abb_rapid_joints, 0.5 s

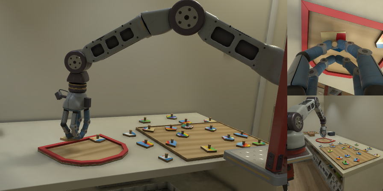R joints -50 60 63 0 58 107, 734 555 67, 0 -1 -100, 55 -84 1, 6, tips 18 -11 146, 18 10 147, -18 6 145, -18 -6 145. Torso joints 429. Camera -451 1001 478, 84 -50 -20, -49 -87 9
MoveAbsJ [-50.3,59.7,63.2,-0.3,57.7,107.2], vmax, fine, tool0;
g_MoveTo 5.6;
Set_thumb [18.4,-11.5,146.2];
Set_index [18.4,10.1,147.0];
Set_middle [-18.4,5.6,145.2];
Set_ring [-18.4,-5.6,145.2];
Set_torso [429.3];

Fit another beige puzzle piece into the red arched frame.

MoveAbsJ [-52.5,69.5,43.7,-0.2,66.7,123.2], vmax, fine, tool0;
g_MoveTo 0.0;
Set_thumb [18.4,-1.3,141.9];
Set_index [18.4,-5.2,140.6];
Set_middle [-18.4,-5.6,140.0];
Set_ring [-18.4,5.6,140.0];
